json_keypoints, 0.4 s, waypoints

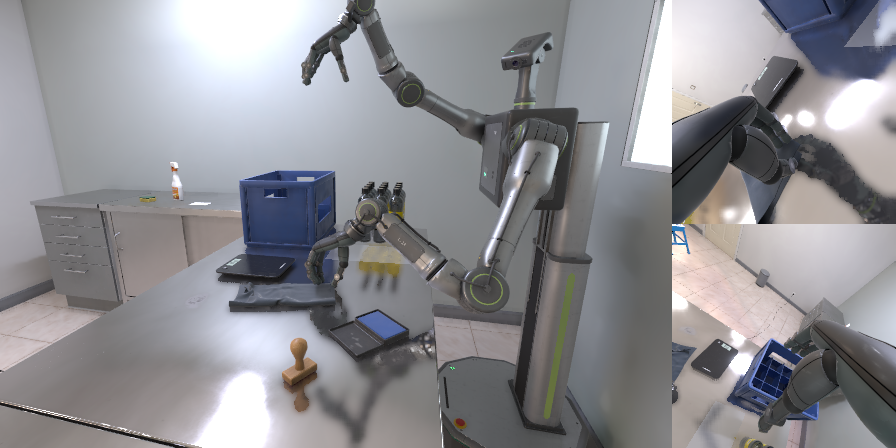R 696 140 612, 0 0 -100, 100 0 0, 114, tips 18 -13 147, 25 124 148, 5 125 149, -15 125 145, -33 123 122. L 627 408 21, 10 19 -98, -97 23 -5, 27, tips 18 -34 148, 25 -78 149, 5 -78 149, -15 -79 144, -33 -82 130. Camera 386 1270 426, 23 -94 -25, -97 -24 -1
{"right": {"points": [696.4, 140.0, 732.3, 629.0, 139.7, 612.4, 763.2, 139.7, 612.1], "thumb": [17.7, -12.7, 147.0], "index": [25.1, 124.1, 148.4], "middle": [4.7, 124.6, 149.1], "ring": [-14.9, 125.1, 144.7], "little": [-33.4, 122.9, 122.4]}, "left": {"points": [615.3, 385.2, 138.2, 604.6, 413.5, 19.7, 649.9, 402.7, 22.3], "thumb": [18.1, -33.5, 147.9], "index": [24.9, -78.0, 149.1], "middle": [5.0, -77.8, 148.9], "ring": [-14.9, -78.6, 144.3], "little": [-33.2, -81.9, 130.0]}}

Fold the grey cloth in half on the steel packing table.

{"right": {"points": [695.9, 139.6, 732.4, 628.7, 139.5, 612.5, 762.9, 139.5, 612.4]}, "left": {"points": [615.5, 385.3, 134.1, 604.9, 413.6, 15.6, 650.3, 402.8, 18.2], "thumb": [18.2, -33.2, 148.0], "index": [25.2, -78.0, 149.1], "middle": [5.0, -77.9, 148.5], "ring": [-14.9, -78.5, 144.3], "little": [-33.2, -81.7, 130.0]}}
